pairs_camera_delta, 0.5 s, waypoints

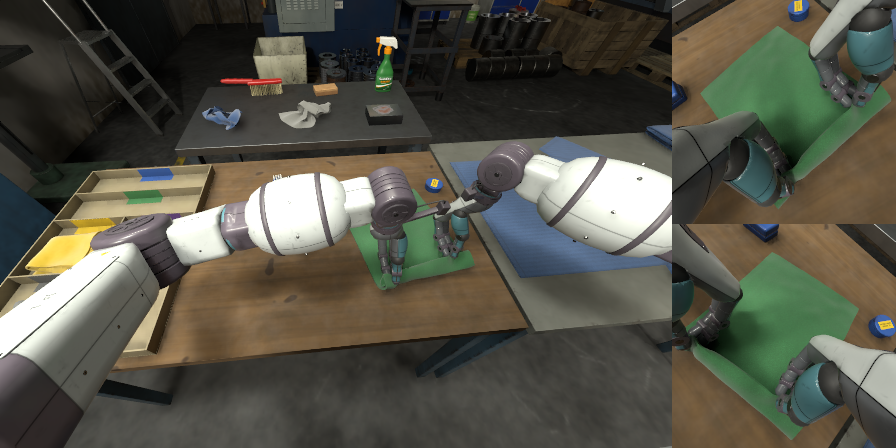R 311 73 673, 14 95 29, -38 -21 90, 0, tips 23 54 151, 30 72 154, 6 68 153. L 146 123 636, 15 95 29, 4 29 -96, 3, tips 21 -42 154, 27 -66 154, 5 -65 155. Base. Head -6 50. Camera 1406, 0 -64 -77

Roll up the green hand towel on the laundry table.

R: position x=-4 y=-5 z=+14 rotation rx=-5.4 ry=+1.3 rz=-0.9 thumb thumb_x=+2 thumb_y=+21 thumb_z=-9 index index_x=-2 index_y=-17 index_z=-7 middle middle_x=+0 middle_y=-4 middle_z=-2 | L: position x=-4 y=-8 z=+11 rotation rx=-6.0 ry=+0.8 rz=-1.3 grip=-3 thumb thumb_x=+4 thumb_y=-31 thumb_z=-12 index index_x=+1 index_y=+18 index_z=-8 middle middle_x=+1 middle_y=+9 middle_z=-5 | base forward=+0 left=+0 turn_left=+0.0
